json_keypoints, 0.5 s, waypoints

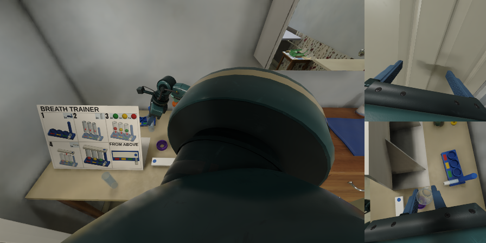R 408 -434 158, 42 21 -88, 49 -87 3, 31. L 318 465 610, 96 27 -7, 27 -96 0, 110. Base. Head -65 46. Camera 64 -73 635, 30 -63 -72, -90 -43 0
{"right": {"points": [357.9, -459.2, 264.2, 395.4, -411.9, 157.4, 420.7, -456.3, 158.8]}, "left": {"points": [202.5, 432.5, 618.1, 335.4, 402.8, 609.7, 299.8, 527.8, 609.8]}, "base": [0.0, 0.0, 0.000], "head": [-1.127, 0.800]}

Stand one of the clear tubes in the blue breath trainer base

{"right": {"points": [450.8, -510.6, 243.3, 503.2, -493.5, 136.3, 509.5, -512.3, 138.2]}, "left": {"points": [202.9, 432.7, 618.0, 335.9, 403.0, 609.6, 300.2, 528.0, 609.7]}, "base": [-0.1, 0.0, 0.000], "head": [-1.123, 0.799]}
